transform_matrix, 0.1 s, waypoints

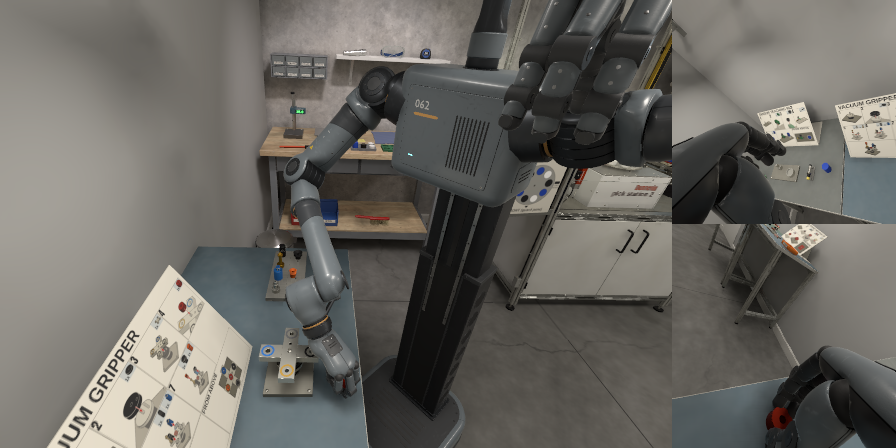R 415 31 17, 0 5 -100, 0 100 5, 19, tips 17 27 123, 25 63 125, 6 63 124, -13 41 65. L 435 257 659, 0 0 -100, -100 0 0, 96, tips 17 13 122, 29 -106 123, 6 -107 125, -18 -107 121. Base. Camera 743 333 700, -59 -62 -51, -74 67 4
right matrix: -1.000 0.002 -0.001 0.415 0.002 0.999 0.051 0.031 0.001 0.051 -0.999 0.017; gripper: 0.019; thumb: 0.017 0.027 0.123; index: 0.025 0.063 0.125; middle: 0.006 0.063 0.124; ring: -0.013 0.041 0.065
left matrix: -0.001 -1.000 0.000 0.435 -1.000 0.001 0.000 0.257 0.000 0.000 -1.000 0.659; gripper: 0.096; thumb: 0.017 0.013 0.122; index: 0.029 -0.106 0.123; middle: 0.006 -0.107 0.125; ring: -0.018 -0.107 0.121
base: 0.000 0.000 0.000

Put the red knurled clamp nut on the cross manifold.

right matrix: -1.000 0.002 -0.001 0.415 0.002 0.999 0.052 0.032 0.001 0.052 -0.999 0.016; gripper: 0.004; thumb: 0.018 0.038 0.120; index: 0.025 0.058 0.123; middle: 0.006 0.060 0.123; ring: -0.013 0.040 0.064
left matrix: -0.001 -1.000 0.000 0.434 -1.000 0.001 0.000 0.257 0.000 0.000 -1.000 0.659
